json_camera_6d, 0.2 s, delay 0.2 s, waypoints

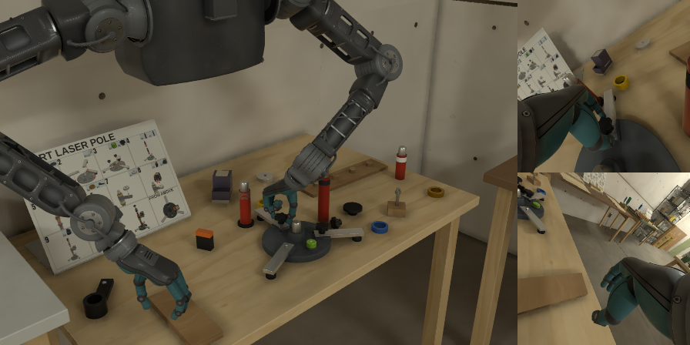R -185 255 1076, 2 91 42, 99 5 -15, 48, tips 15 15 124, 21 78 126, 4 78 125, -12 79 121. L 60 121 1520, 2 91 42, 80 24 -55, 22, tips 15 -20 124, 16 -70 125, 7 -44 70, -10 -42 61. Base. Camera 805, -2 -91 -42
{"right": {"position": [-0.185, 0.255, 1.076], "rotation": [0.159, -0.419, 0.894, 0.987, 0.045, -0.154], "gripper": 0.048, "thumb": [0.015, 0.015, 0.124], "index": [0.021, 0.078, 0.126], "middle": [0.004, 0.078, 0.125], "ring": [-0.012, 0.079, 0.121]}, "left": {"position": [0.060, 0.121, 1.520], "rotation": [0.600, -0.351, 0.719, 0.800, 0.236, -0.552], "gripper": 0.022, "thumb": [0.015, -0.020, 0.124], "index": [0.016, -0.070, 0.125], "middle": [0.007, -0.044, 0.070], "ring": [-0.010, -0.042, 0.061]}, "base": [0.000, 0.000, 0.000]}

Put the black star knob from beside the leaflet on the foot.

{"right": {"position": [-0.185, 0.255, 1.076], "rotation": [0.163, -0.417, 0.894, 0.986, 0.046, -0.158], "gripper": 0.048, "thumb": [0.015, 0.014, 0.124], "index": [0.021, 0.078, 0.126], "middle": [0.004, 0.078, 0.125], "ring": [-0.012, 0.078, 0.121]}, "left": {"position": [0.060, 0.120, 1.520], "rotation": [0.600, -0.351, 0.719, 0.800, 0.236, -0.552], "gripper": 0.003, "thumb": [0.014, -0.035, 0.122], "index": [0.017, -0.054, 0.123], "middle": [0.007, -0.044, 0.070], "ring": [-0.010, -0.042, 0.061]}, "base": [0.000, 0.000, 0.000]}
